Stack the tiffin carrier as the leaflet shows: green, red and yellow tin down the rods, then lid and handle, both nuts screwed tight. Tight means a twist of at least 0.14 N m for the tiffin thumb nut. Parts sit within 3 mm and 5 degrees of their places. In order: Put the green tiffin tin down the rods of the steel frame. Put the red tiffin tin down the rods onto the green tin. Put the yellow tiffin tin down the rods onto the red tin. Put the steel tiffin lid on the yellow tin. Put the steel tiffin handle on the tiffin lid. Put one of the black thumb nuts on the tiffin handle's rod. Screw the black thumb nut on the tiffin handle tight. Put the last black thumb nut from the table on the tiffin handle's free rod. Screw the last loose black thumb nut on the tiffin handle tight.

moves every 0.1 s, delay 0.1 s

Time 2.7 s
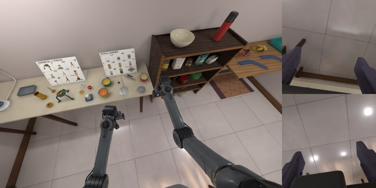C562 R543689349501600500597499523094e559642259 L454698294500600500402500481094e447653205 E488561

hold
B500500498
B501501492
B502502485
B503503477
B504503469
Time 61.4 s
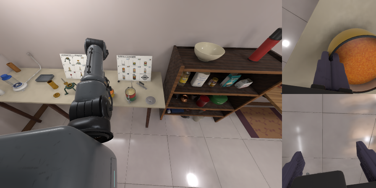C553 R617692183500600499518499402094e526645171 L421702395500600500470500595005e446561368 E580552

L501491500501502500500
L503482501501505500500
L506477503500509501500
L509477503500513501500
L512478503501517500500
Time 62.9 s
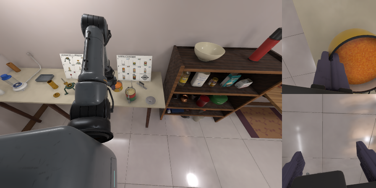C553 R617692183500600499518499402094e526645171 L438676399500600500551500586005e456538363 E580552

L515486503500518500500
L515486503501519499500
L515487503501519499500
L516486503500519500500
L518485504500519500500
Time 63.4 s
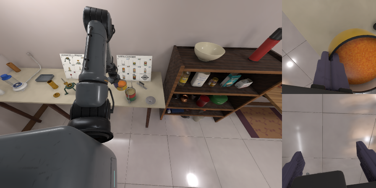C553 R617692183500600499518499402094e526645171 L446670400500600500578501562005e462532361 E580552

L520485504501519499500
L522487504501518499500
L525491503500517500500e517495496
L526496502500515499500e516499498
L519506501500508499500
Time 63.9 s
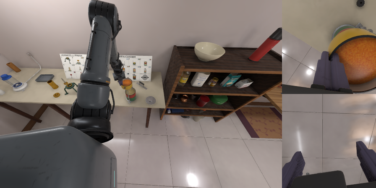C553 R617693187500600499521499402094e526647173 L452665402499600500594501534005e465529358 E580552

L509513499
L503510499
hold
hold
hold
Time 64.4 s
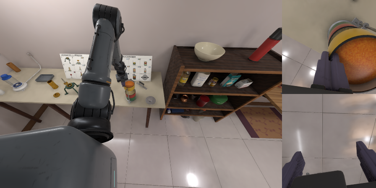C553 R618692183500600499518499402094e526645171 L462668402500600500596501528005e472530359 E580552

hold
L501504498
L502509496
L502509496
L503506498
L504504500
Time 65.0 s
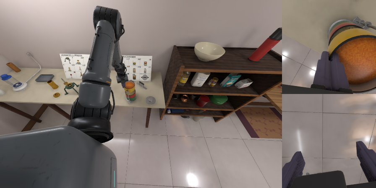C553 R617692182500600499518499402094e526645171 L462671400500600500596501528005e472532360 E580552

L503503500
L501504500
L501505501
hold
hold
